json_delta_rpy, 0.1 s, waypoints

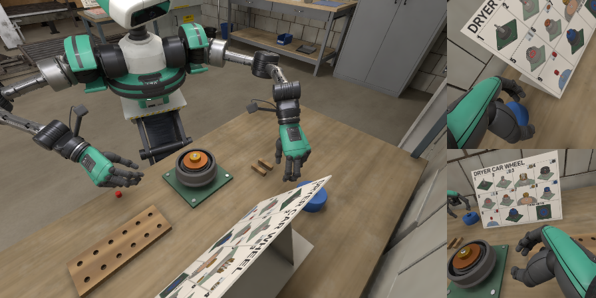R 498 -128 994, -7 74 -67, 100 10 0, 28, tips 15 25 125, 23 68 126, 6 68 126, -10 41 66, -21 39 60. L 648 274 982, 0 0 -100, -98 19 0, 54, tips 15 -13 124, 24 -82 126, 6 -81 125, -10 -40 66, -21 -39 59. Base. Camera 986 -66 1471, -67 29 -68, 40 92 0

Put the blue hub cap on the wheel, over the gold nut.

{"right": {"position": {"x": 0.1, "y": 0.0, "z": 0.9}, "thumb": {"thumb_x": 0.1, "thumb_y": 0.0, "thumb_z": 0.0}, "middle": {"middle_x": 0.0, "middle_y": 0.3, "middle_z": 0.0}, "ring": {"ring_x": -0.1, "ring_y": 0.0, "ring_z": -0.6}, "little": {"little_x": 0.3, "little_y": -0.1, "little_z": 0.0}}, "left": {"position": {"x": 40.9, "y": 53.4, "z": -5.4}, "rotation": {"roll": 0.4, "pitch": -0.6, "yaw": 11.0}, "grip": 0.57, "thumb": {"thumb_x": 0.8, "thumb_y": -0.3, "thumb_z": 0.0}, "index": {"index_x": 0.0, "index_y": -0.2, "index_z": 0.0}, "middle": {"middle_x": 0.1, "middle_y": 0.1, "middle_z": 0.6}, "ring": {"ring_x": 0.0, "ring_y": 0.0, "ring_z": 0.1}, "little": {"little_x": -0.6, "little_y": -0.1, "little_z": -0.4}}, "base": {"forward": 0.0, "left": 0.1, "turn_left": 0.0}}
